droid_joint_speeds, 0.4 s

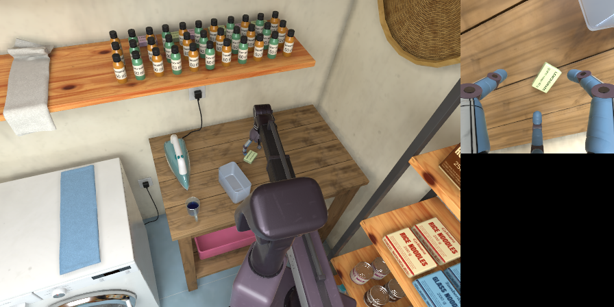R joints -35 175 154 0 -90 -49, 684 436 87, 0 -1 -100, 10 99 0, 104, tips 0 -63 147, 54 31 146, -48 28 147. Torso joints 693. Camera -288 156 1250, 59 25 -77, 44 -90 4

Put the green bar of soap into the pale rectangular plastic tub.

[0.00, 0.000, 0.000, 0.00, 0.00, 0.00, 0.27, 0.000, 0.000, 0.000, 0.000, 0.000, 0.000, 0.000, 0.000, 0.000, -0.100]
